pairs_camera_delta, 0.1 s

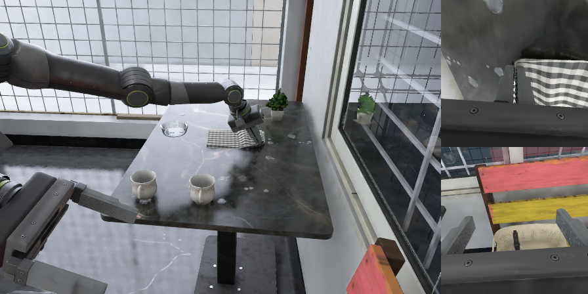R -125 116 416, 92 37 13, -6 47 -88, 110. L 128 -28 1241, 47 68 56, -88 29 37, 3. Camera 1288, 1 -88 -47

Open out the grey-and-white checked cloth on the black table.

R: position x=+0 y=+0 z=+0 | L: position x=+0 y=+0 z=+0 rotation rx=+0.0 ry=+0.0 rz=-0.1 grip=+2
